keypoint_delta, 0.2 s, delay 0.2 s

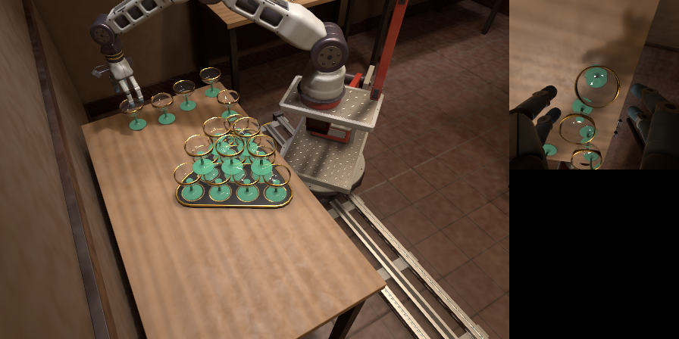R -486 779 1076, 0 100 0, -65 0 76, 104, tips 18 -60 147, 18 60 147, -18 59 147, -18 -60 147. Base. Camera 927, -2 75 67, 100 2 0

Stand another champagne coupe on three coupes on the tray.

R497525504502500497495499503t500500500i500500500m500500500r500500500 B500500500
